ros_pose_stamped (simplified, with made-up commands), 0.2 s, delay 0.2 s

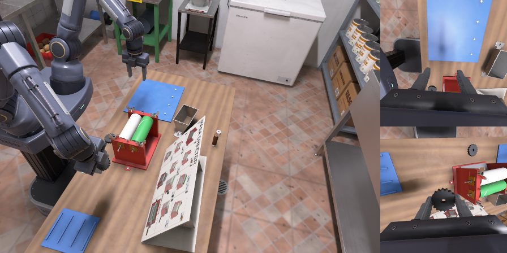R 478 -258 193, 0 36 -93, -1 93 36, 49. L 400 218 215, 0 0 -100, 100 0 0, 60. Base. Camera 847 -660 933, -13 67 -73, 96 27 8
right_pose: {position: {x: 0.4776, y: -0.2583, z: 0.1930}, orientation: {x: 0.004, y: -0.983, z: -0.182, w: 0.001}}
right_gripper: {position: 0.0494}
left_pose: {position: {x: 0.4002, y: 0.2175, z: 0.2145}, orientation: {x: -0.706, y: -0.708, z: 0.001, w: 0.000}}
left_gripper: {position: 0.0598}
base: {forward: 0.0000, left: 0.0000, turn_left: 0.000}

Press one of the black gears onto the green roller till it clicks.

right_pose: {position: {x: 0.4937, y: -0.2446, z: 0.1763}, orientation: {x: 0.008, y: -0.953, z: -0.304, w: 0.002}}
right_gripper: {position: 0.0395}
left_pose: {position: {x: 0.4002, y: 0.2175, z: 0.2145}, orientation: {x: -0.706, y: -0.708, z: 0.001, w: 0.001}}
base: {forward: -0.0001, left: -0.0001, turn_left: -0.001}
